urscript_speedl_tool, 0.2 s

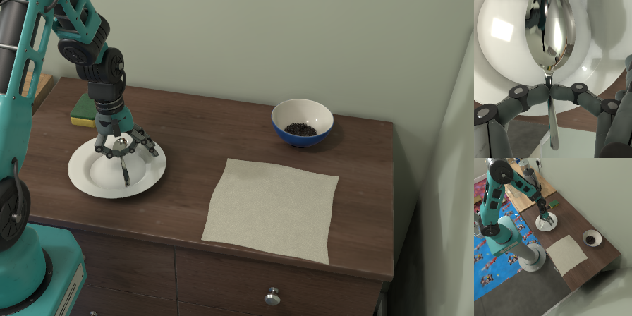R -225 901 1008, 11 99 -9, 95 -8 29, 0, tips 0 -11 108, 19 69 120, 0 4 109, -19 69 120. Camera 962, 2 67 75, 100 -3 0

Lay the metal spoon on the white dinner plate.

speedl(in_tool([0.053, -0.055, 0.084, -0.02, -0.02, 0.00]), a=5)
rq_move(255)
set_thumb([0.000, 0.000, 0.000])
set_index([0.000, 0.000, 0.000])
set_middle([0.000, 0.000, 0.000])
set_ring([0.000, 0.000, 0.000])
